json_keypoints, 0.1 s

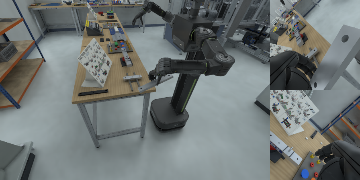R 361 -440 1210, 0 0 -100, 100 0 0, 81, tips 13 -10 103, 18 89 104, 3 89 105, -11 90 102, -24 88 86. L 446 356 1083, 0 0 -100, 0 100 0, 34, tips 13 -16 105, 18 -63 105, 4 -63 105, -11 -59 102, -23 -58 92. Base. Camera 745 949 1595, -19 -71 -67, -97 24 2
{"right": {"points": [361.4, -440.1, 1329.7, 310.8, -440.1, 1209.8, 411.4, -440.0, 1209.6], "thumb": [12.5, -10.3, 103.3], "index": [17.8, 89.0, 104.3], "middle": [3.3, 89.5, 105.3], "ring": [-10.6, 89.9, 102.2], "little": [-23.7, 87.8, 85.8]}, "left": {"points": [446.5, 356.6, 1202.9, 446.3, 383.7, 1082.8, 446.5, 329.2, 1082.9], "thumb": [13.4, -15.7, 104.8], "index": [17.8, -62.9, 105.2], "middle": [3.5, -62.6, 105.3], "ring": [-10.9, -58.9, 101.9], "little": [-23.2, -57.9, 91.6]}, "base": [0.0, 0.0, 0.000]}

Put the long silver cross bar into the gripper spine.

{"right": {"points": [361.5, -441.2, 1329.2, 311.0, -441.1, 1209.3, 411.6, -441.0, 1209.1]}, "left": {"points": [446.6, 355.5, 1204.3, 446.5, 375.3, 1084.3, 446.6, 335.6, 1084.3], "thumb": [13.9, -41.7, 97.8], "index": [17.4, -49.4, 102.2], "middle": [3.5, -52.2, 101.6], "ring": [-10.8, -57.0, 101.2], "little": [-23.2, -57.7, 91.6]}, "base": [5.8, -13.1, 0.000]}
